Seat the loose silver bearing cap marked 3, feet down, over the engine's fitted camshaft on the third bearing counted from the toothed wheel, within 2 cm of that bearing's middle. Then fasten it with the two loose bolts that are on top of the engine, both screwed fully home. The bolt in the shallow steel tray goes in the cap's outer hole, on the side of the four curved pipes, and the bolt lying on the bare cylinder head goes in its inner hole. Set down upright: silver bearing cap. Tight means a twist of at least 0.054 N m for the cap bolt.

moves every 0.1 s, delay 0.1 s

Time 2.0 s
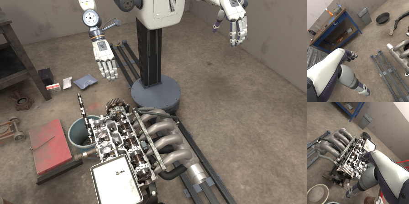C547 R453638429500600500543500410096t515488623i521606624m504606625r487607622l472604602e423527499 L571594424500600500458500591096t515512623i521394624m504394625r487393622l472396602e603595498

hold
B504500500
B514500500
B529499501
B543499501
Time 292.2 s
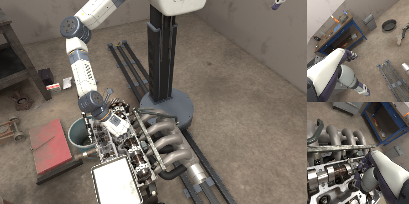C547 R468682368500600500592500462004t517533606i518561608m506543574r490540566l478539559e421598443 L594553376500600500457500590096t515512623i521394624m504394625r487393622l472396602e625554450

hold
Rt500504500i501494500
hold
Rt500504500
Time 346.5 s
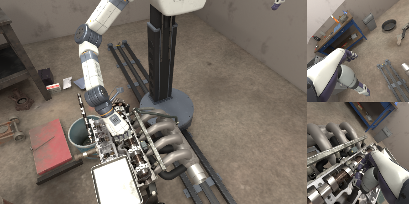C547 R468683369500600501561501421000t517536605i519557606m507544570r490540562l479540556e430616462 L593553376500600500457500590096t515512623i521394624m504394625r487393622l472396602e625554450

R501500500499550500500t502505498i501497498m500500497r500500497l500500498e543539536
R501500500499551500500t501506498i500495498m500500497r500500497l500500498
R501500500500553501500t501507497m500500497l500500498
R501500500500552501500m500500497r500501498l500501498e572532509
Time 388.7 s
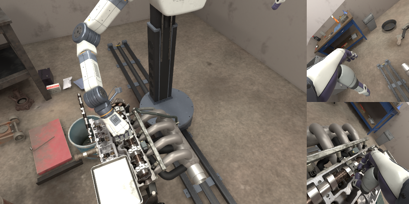C547 R468683368500600500578500437002t517535606i518560608m506543572r490540564l479539558e426611456 L594553376500600500457500590096t515512623i521394624m504394625r487393622l472396602e625554450

Rt501501498i501497498m500500501
R501501500500508500500t501502498i501495498m500500498r500500499l500500499
R501502500500524500500m500500497r500501498l500500498e510517522
R501501501500539500500l500500498e521530534
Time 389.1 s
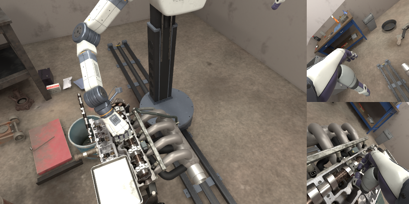C547 R468683368500600500572500431000t517536606i519558607m506543573r490540565l479539559e427613459 L594553376500600500457500590096t515512623i521394624m504394625r487393622l472396602e625554450

R501500502500546500500m500500498r500501498
R500500501499548500500t501504499l500500499e547541534
R500500500499549501500t501503499
R500501500500544501500t501504499i500497499r500500499
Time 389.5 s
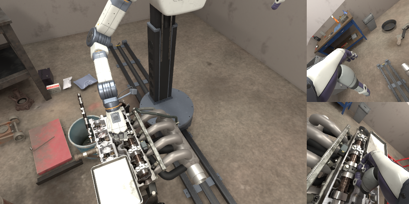C547 R468683369501600500516500401000t516536605i519557607m506543570r490541563l479539557e445629473 L594553376500600500457500590096t515512623i521394624m504394625r487393622l472396602e625554450

R500500499500526501500m500500499l500500499
Rt502505498
Rt503506498i501496498r500500499
R501501499500501500500t503507497i501495498m500500499
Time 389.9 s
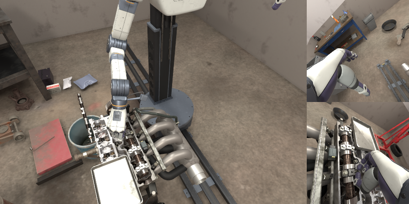C547 R468683369500600500485500401000t516536606i519557607m506543570r490541562l478539556e455634475 L594553376500600500457500590096t515512623i521394624m504394625r487393622l472396602e625554450

R501501499i501495497r499500499l500501499
Rt502508496i501494497m500500499r499500499
Rt502505498i501496498r500500499
Rt500501500i500499500r501500500l500499500
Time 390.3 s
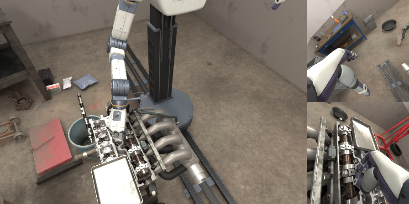C547 R468683369500600500484500401000t516536606i519556607m506544569r490541561l478540555e455634474 L594553376500600500457500590096t515512623i521394624m504394625r487393622l472396602e625554450

R501501499500493500500t500498500i500502500m500500501r501500501l500499501
R501501498500476500500t500497501i500503500
R501501498500460500500i500503500
R501501499500453500500t501498500
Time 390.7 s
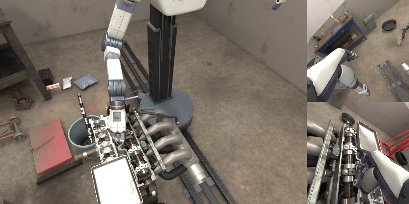C547 R468683369500600501514501401002t516534606i519559607m506544569r491541562l478539556e443627471 L594553376500600500457500590096t515512623i521394624m504394625r487393622l472396602e625554450

R500501499500452500500
R499501499500453499500e465462464
R499499498500458499500
R500499499499474499500t500501500
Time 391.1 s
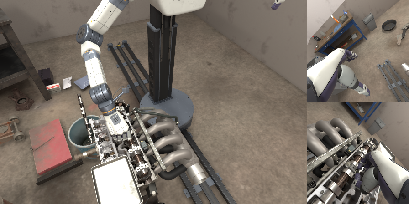C547 R468684369499600501572501431004t516533606i519560607m506544569r491541562l478539556e427612458 L594553376500600500457500590096t515512623i521394624m504394625r487393622l472396602e625554450

R501499500499490499500
R500500501i499501500m500500501r500500501l501500501
hold
hold
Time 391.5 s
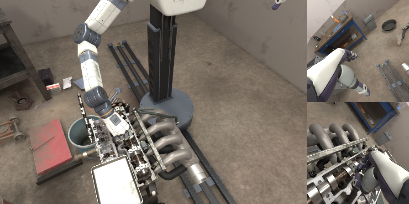C547 R468683368500600500578500437003t516534606i518561607m506543570r491541563l479539557e427612456 L594553376500600500457500590096t515512623i521394624m504394625r487393622l472396602e625554450

Rt501504501i500496501m500500504r499499504l500500503
R500500500500501500500r499499503
Ri500498500
R500501500500504500500t501502498i501498498l501500500
R501501500501519500500i501498497m500500498r500501498l500500498e506511515
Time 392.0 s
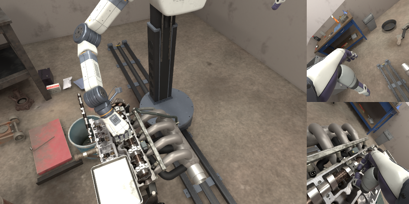C547 R468683368500600500577500436000t517536607i518559608m506543574r490540566l479539560e426612457 L594553376500600500457500590096t515512623i521394624m504394625r487393622l472396602e625554450

R501501501501535500500t501503498i501497498e516524529
R501500501500545500500m500500497r500501498l500500498
R501500501499548500500i500498500e543540535
R500500500499549500500t502504498r500500499
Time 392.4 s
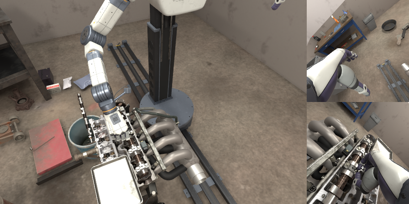C547 R468683369500600501538501407000t516535606i519557606m506543571r490541564l478539557e437624469 L594553376500600500457500590096t515512623i521394624m504394625r487393622l472396602e625554450

R501501500500547501500t502503499m500500499r500500499l500500499
R500501500500531501500
R501501500500514501500t501504499i500498499r500500499
Rt502505498i500496498m500500499r500500499
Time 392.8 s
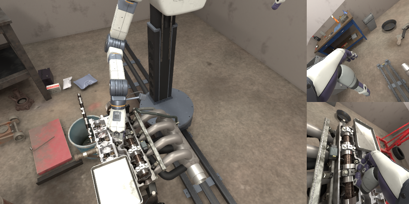C547 R468683369501600500485500401000t516536606i519556607m507543570r490541563l478539556e455634475 L594553376500600500457500590096t515512623i521394624m504394625r487393622l472396602e625554450

R501501499t502506498i501496498l501501499
Rt502505498
Rt501502499i500499499l501500500
R501501499500497500500t500499500i500501500m500500501l500499501
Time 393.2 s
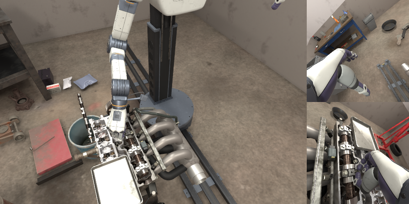C547 R467683369500600500484500401000t516536606i519556607m507543569r490541562l479540556e455634474 L594553376500600500457500590096t515512623i521394624m504394625r487393622l472396602e625554450

R501501499500481500500t500497500i499503500
R501501498500464500500
R501501498500454500500
R500501499500452499500e445456469
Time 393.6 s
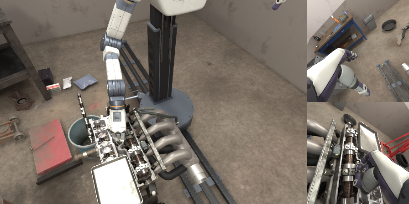C547 R468683369500600500518501402003t516533605i518559607m507543570r490541562l478539557e438625469 L594553376500600500457500590096t515512623i521394624m504394625r487393622l472396602e625554450

R500500500500453499500
R500500499500455499500e478470465
R500499498500469499500t500501500
R500499499500486499500
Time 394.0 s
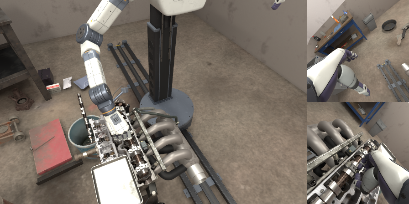C547 R468684368499600500574501432003t516533606i518559607m507543570r490541562l478539557e427612457 L594553376500600500457500590096t515512623i521394624m504394625r487393622l472396602e625554450

Ri500501500r500500501
hold
Rt502503501i500501501m500500504r500499504l500500503
Rt502504501
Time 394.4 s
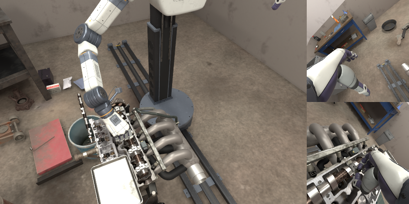C547 R468683368500600500578500437003t516534606i518560607m507543570r490541563l478539557e427612456 L594553376500600500457500590096t515512623i521394624m504394625r487393622l472396602e625554450

Rt501504501
R500500500500501500500t500502499i500497499
R501501500500502500500t501502498i501496498m500500498r500501498l501500499
R501501500500514500500t501502498l501500498e502507512
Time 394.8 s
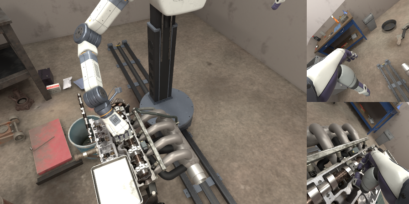C547 R468683369500600500577500436001t517536607i518560608m507543574r490540566l478539559e427612457 L594553376500600500457500590096t515512623i521394624m504394625r487393622l472396602e625554450

R501501501500531500500m500500497r500501498e508516524
R501501501500542500500r500500498l500500498
R501500501499546500500e535536534
R500500500499537500500
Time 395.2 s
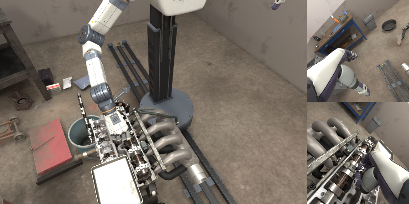C547 R468683369500600501543500410000t517536606i519557606m507543571r490541563l479539557e434621468 L594553376500600500457500590096t515512623i521394624m504394625r487393622l472396602e625554450

R500500499499519501500
R499500498500506501500t501504499i500498499
Ri500497499m500500499
Rt501506498r500501499l500501499
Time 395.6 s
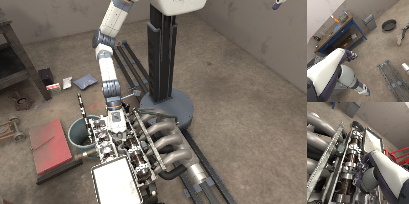C547 R468683369500600500519500402000t518536606i519557606m507543571r490540563l479539557e440626471 L594553376500600500457500590096t515512623i521394624m504394625r487393622l472396602e625554450

Rt500505498l500501500
R501501499500499500500t500501499i500501500m500500502r500500501l500500501
R501501499500487500500t500498500i499503501r500499503
R502501498500468500500t500497500i499504501l500500502
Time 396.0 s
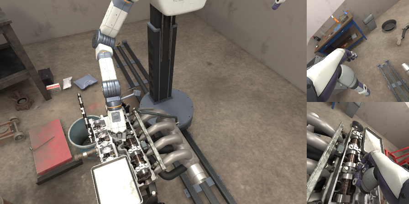C547 R468683369500600500521500402000t517535606i519557606m507543571r490541563l478540557e437624470 L594553376500600500457500590096t515512623i521394624m504394625r487393622l472396602e625554450

R500501498500457500500m499500502r500500502e461460465
R499501499500455500500m499500502r500500502l500500502
R499499498500464500500t500499501m500500502
R500499499500481499500t500500501i500501501
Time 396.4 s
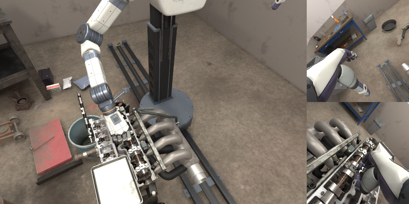C547 R468684369499600500571501429004t517533606i518561607m506543573r490540566l478540559e426611457 L594553376500600500457500590096t515512623i521394624m504394625r487393622l472396602e625554450

R500499500500494499500
R500500501t500501500
hold
hold
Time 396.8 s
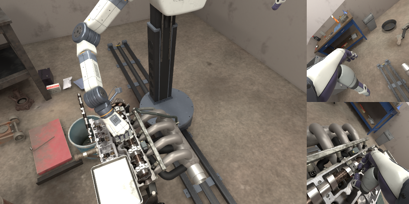C547 R468683368500600500578500437005t518533607i518561608m507543574r490540566l478540559e426611456 L594553376500600500457500590096t515512623i521394624m504394625r487393622l472396602e625554450

hold
R501500500500492500500
R501500500500478500500
R500500499500476500500
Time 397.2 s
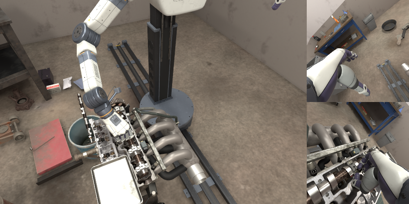C547 R469683369500600500586500448005t518533607i518562608m507543574r490540566l478540559e427610453 L594553376500600500457500590096t515512623i521394624m504394625r487393622l472396602e625554450

R500500499500486500500
hold
Ri500499500
Ri500499499
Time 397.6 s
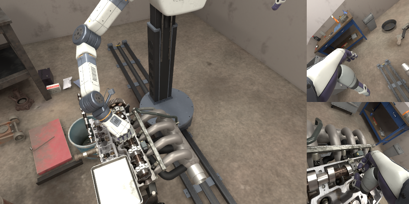C547 R469683368500600500591500459005t518533607i518562608m507543574r490540566l478540559e428610450 L594553376500600500457500590096t515512623i521394624m504394625r487393622l472396602e625554450

Ri500498499
hold
R499500501
hold
Ri500498499
hold
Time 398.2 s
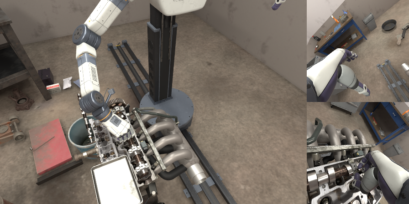C547 R468683368500600500591500459003t517535607i518563608m507543574r490540566l478540559e428610450 L594553376500600500457500590096t515512623i521394624m504394625r487393622l472396602e625554450

Ri500497499
Rt500504500i500498499
Ri500499500
Rt500501500
R500501501500501500500t500502497i501494497m500500499r500500499l501500499
R500501501500504500500t501508495i502489494m500500497r500500497l501500498
R499501501500520500500t502514492i504484491l501500497e496504516
R500501501500537500500t502515492i504483490m500500497r500500497e504518533
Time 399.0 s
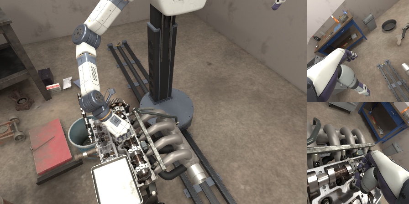C547 R468683368500600500586500449002t518535606i521562608m507543572r490540564l479540557e427610453 L594553376500600500457500590096t515512623i521394624m504394625r487393622l472396602e625554450

R501501503500546500500m500500497r500500497l500500498e517531543
R501501505500547500500m500500497r500500497l500500498e527536543
R500500502500538500500t504515492i503488494m500500497r500500497l500500498
R501500501500520500500i503488493m500500497r500500497l501501498
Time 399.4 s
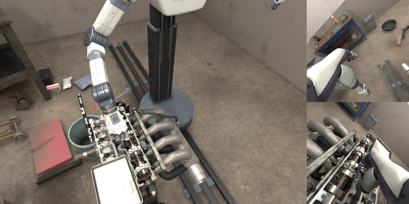C547 R467683369500600500541500409000t515537606i519557606m507543568r491540561l479540555e435623468 L594553376500600500457500590096t515512623i521394624m504394625r487393622l472396602e625554450

Rm500500497l500501498
Ri503487492m500500497r500501497l500501498
hold
Rt503507496i502493496r500500499
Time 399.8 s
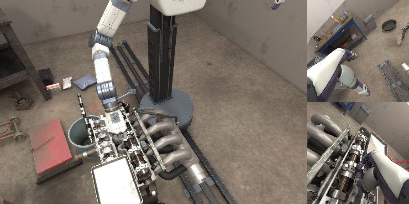C547 R467683369500600500536500407000t515537606i519557607m507543564r491541557l479541552e437624469 L594553376500600500457500590096t515512623i521394624m504394625r487393622l472396602e625554450

R502502500t499500500i500499500m500500502r500499502l500500501
Rt500498500i500502500m500500502
Rt500496500i499504500r500500501
R502502500500489500500
R501501499500471500500
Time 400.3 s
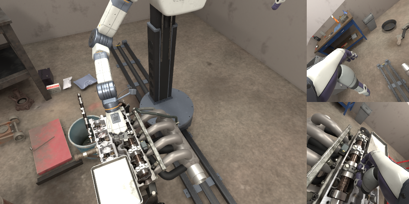C547 R468684369500600501537500407002t514534606i519559606m507543566r491540559l478541553e436623468 L594553376500600500457500590096t515512623i521394624m504394625r487393622l472396602e625554450

R499500499500463500500
R498500499499476499500
R500500499500491499500
hold
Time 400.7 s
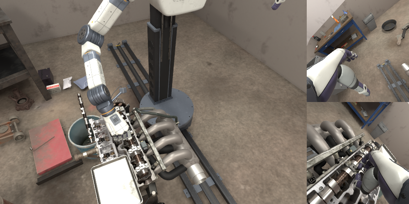C547 R468684368500600500569500427004t515533606i518560606m507543566r491540559l478541553e429615460 L594553376500600500457500590096t515512623i521394624m504394625r487393622l472396602e625554450

hold
Rt503504501i500497502m500500508r499500507l500498506
hold
Rt502504500i500496501
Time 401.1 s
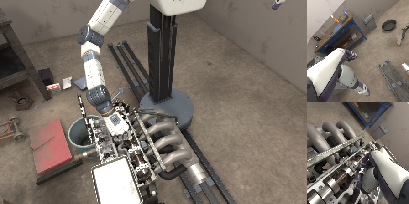C547 R468684368500600500569500428002t516534607i518559607m507543570r490540562l478539556e429615460 L594553376500600500457500590096t515512623i521394624m504394625r487393622l472396602e625554450

R500501501t501498499i501495500
R501502501500501500500i501495500l501500501
R501502501500504500500t501502498i500498498l501500500
R500502502500519500500i500498498m500500499r500500499l501500499e509512516
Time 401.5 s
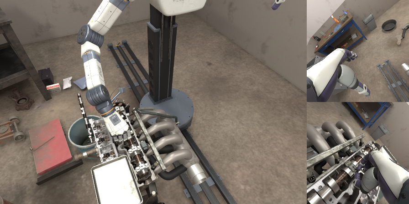C547 R468683368500600500568500427001t517533606i519554608m507543574r490540566l479539560e429615460 L594553376500600500457500590096t515512623i521394624m504394625r487393622l472396602e625554450

R499502502500536500500t500505498i500498498m500500498r500500498l500501498
R500501502500547500500t501504499m500500497e540537534
R499501502500548501500r500501498l500500498
R499501501500534501500i501495498
